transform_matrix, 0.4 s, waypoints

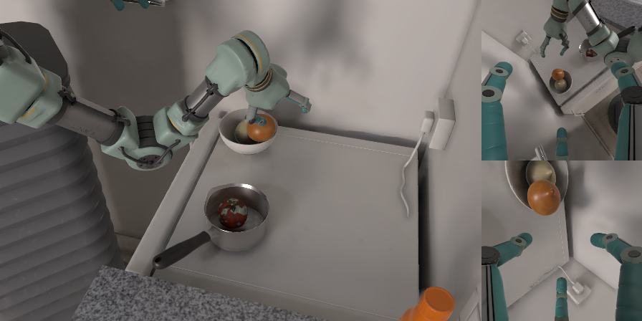R 582 -240 150, 57 29 -77, 81 -2 59, 92, tips 0 -54 146, 46 27 146, -47 27 147. L 397 4 352, 39 -66 -65, -86 -51 1, 142, tips 0 82 147, 71 -41 147, -71 -41 147. Camera 103 -917 739, 36 64 -68, 87 -49 -1
right matrix: -0.158 0.810 0.565 0.582 0.956 -0.016 0.291 -0.240 0.245 0.587 -0.772 0.150; gripper: 0.092; thumb: 0.000 -0.054 0.146; index: 0.046 0.027 0.146; middle: -0.047 0.027 0.147
left matrix: 0.334 -0.860 0.386 0.397 -0.555 -0.511 -0.657 0.004 0.762 0.006 -0.648 0.352; gripper: 0.142; thumb: 0.000 0.082 0.147; index: 0.071 -0.041 0.147; middle: -0.071 -0.041 0.147

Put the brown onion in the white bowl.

right matrix: -0.148 0.802 0.579 0.583 0.961 -0.022 0.276 -0.246 0.234 0.597 -0.767 0.153; gripper: 0.093; thumb: 0.000 -0.055 0.146; index: 0.046 0.026 0.146
left matrix: 0.334 -0.860 0.387 0.397 -0.555 -0.511 -0.657 0.004 0.762 0.005 -0.647 0.352
